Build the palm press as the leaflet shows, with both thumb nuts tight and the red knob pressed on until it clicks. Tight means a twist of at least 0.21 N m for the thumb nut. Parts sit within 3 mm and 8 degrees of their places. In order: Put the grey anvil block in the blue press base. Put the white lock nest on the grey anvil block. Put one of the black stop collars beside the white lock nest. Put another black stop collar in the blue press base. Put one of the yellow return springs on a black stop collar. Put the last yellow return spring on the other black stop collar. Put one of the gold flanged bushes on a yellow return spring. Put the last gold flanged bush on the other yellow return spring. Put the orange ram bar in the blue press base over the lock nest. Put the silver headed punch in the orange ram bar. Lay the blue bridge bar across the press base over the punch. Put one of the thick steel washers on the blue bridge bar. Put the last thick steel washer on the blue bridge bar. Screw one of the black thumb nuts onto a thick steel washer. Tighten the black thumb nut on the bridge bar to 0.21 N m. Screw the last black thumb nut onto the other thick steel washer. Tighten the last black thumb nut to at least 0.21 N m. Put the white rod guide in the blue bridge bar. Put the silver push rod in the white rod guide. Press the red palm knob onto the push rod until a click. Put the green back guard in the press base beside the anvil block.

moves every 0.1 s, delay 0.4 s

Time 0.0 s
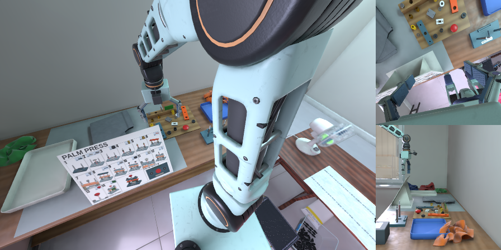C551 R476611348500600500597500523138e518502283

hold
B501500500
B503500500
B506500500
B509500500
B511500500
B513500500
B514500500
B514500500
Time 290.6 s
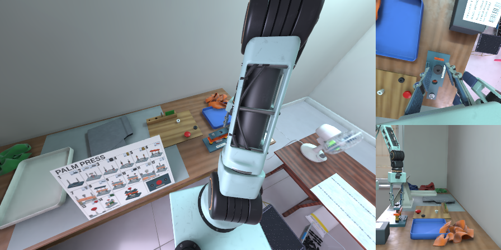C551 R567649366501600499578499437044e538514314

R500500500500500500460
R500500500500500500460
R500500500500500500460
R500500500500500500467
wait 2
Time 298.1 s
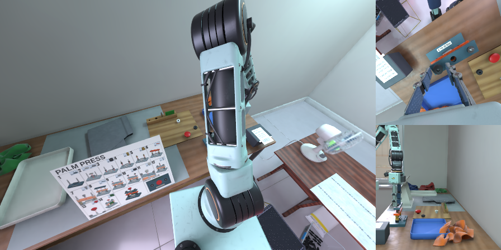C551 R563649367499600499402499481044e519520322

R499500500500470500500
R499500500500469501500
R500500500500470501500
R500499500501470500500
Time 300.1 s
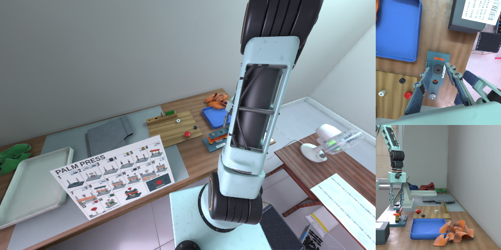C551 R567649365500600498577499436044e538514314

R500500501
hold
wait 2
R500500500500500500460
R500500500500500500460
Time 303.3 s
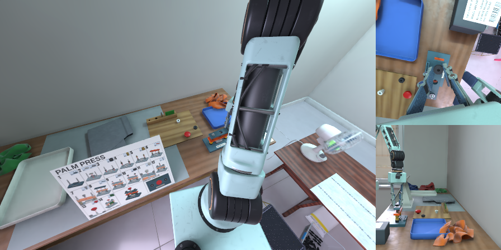C551 R567649366500600498578499437028e538514314

R500500500500539499500
R500501500499539500500
R500501500499540500500
R500501500499539499500
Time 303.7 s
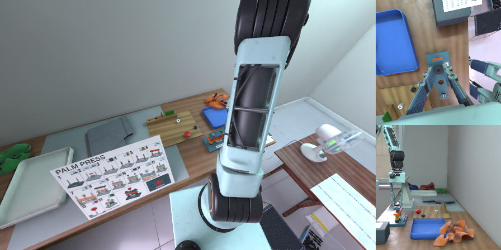C551 R566649365500600498542499409028e535515316

R499500499500539499500
R499500499500539499500
R500500499500540500500
R500500499500539500500
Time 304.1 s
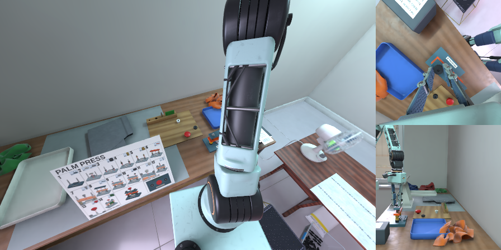C551 R564649365499600498484498401028e530516318

R500500499499539500500
R499500500499539499500
R499500500499539499500
R499500499500540500500
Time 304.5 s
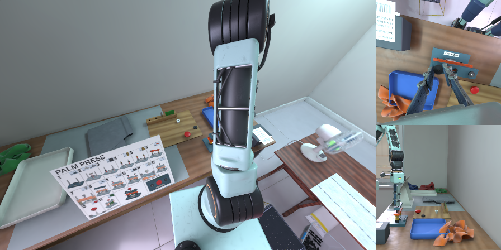C551 R563649366499600499431498428028e525518319

R500500500500539500500
R500500500499539500500
R500500500499539500500
R500500500500539499500
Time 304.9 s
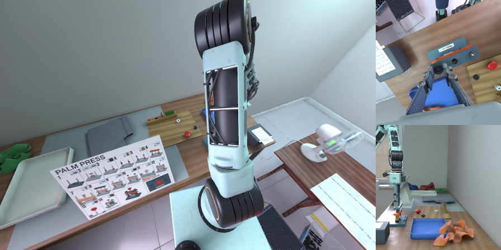C551 R563649367499600499402498479028e519520321

R500500500500532499500
R500500500500517500500
hold
hold
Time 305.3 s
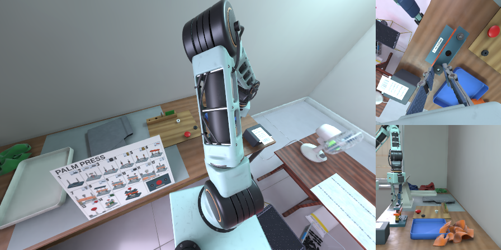C551 R563649368498600500405498531028e514523323

R500500500500500500517
hold
hold
hold
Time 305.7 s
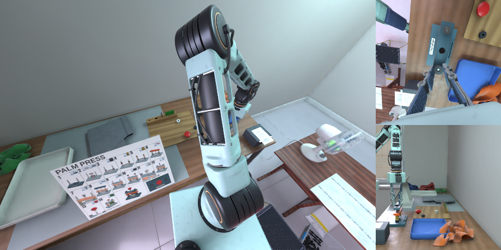C551 R563649369499600500423499563027e511525325

hold
hold
hold
hold
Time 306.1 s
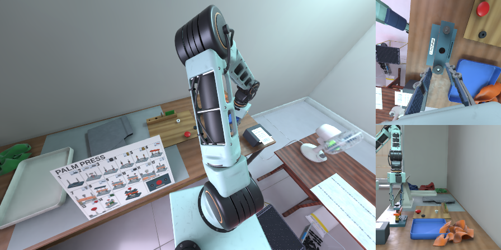C551 R563649369499600500423499564044e511525325

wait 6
R500500500500494500500
R500500500500482500500
R500500500500473500500
R500500500500469500500
R500500500500469501500
R500500500500470501500
R500500501500470500500
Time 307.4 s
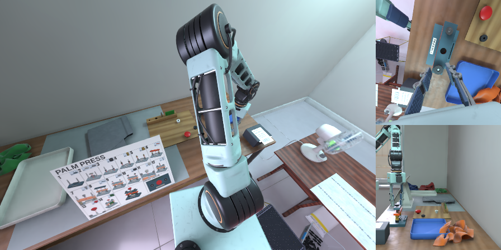C551 R563649369499600500416499554044e512524324

R500499501501469500500
R500500500500470500500
R501500499500470500500
R500500500500470501500
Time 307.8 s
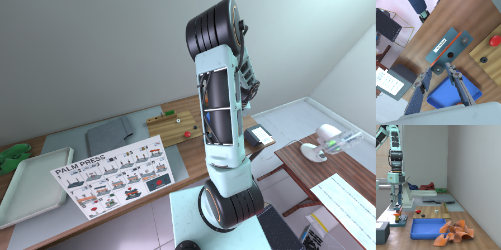C551 R563649368498600499401498510044e517522323

R500500500500470501500
R500500500500469500500
R500499500500470500500
R500500500500470501500
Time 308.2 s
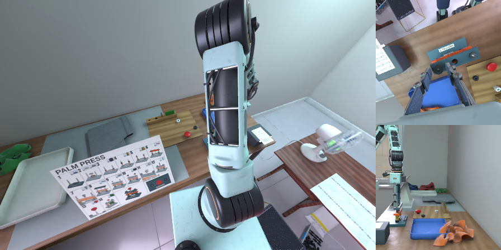C551 R563649367499600499407498464044e521520321

R500500500500469501500
R500500500501470500500
R500500500501470500500
R500500500500470500500
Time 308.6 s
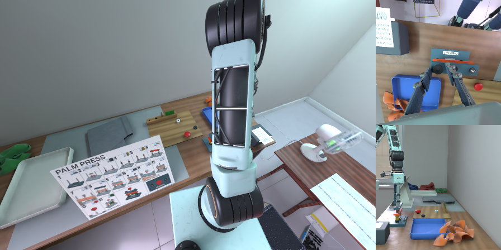C551 R563649366499600498433498426044e525518320

R499500500500470500500
R499500500500470501500
R500500499500470501500
R501500500500470500500
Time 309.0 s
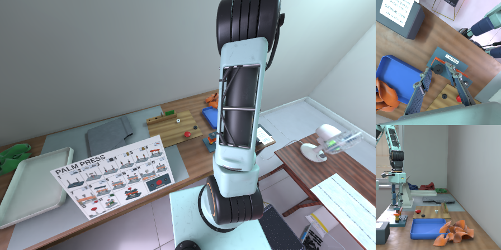C551 R564649365499600498473498404044e529516318

R500500500500470500500
R500500500500470500500
R500500500500470500500
R500500500500469501500
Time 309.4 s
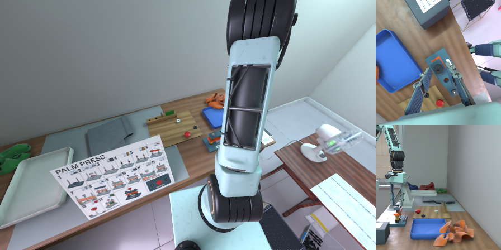C551 R565649365500600498519498402044e533515316

R500500500500476501500
R500500500500488500500
hold
R500500500
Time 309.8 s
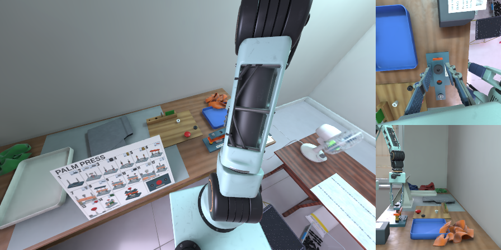C551 R566649365501600498556498418044e536515315

hold
hold
hold
hold
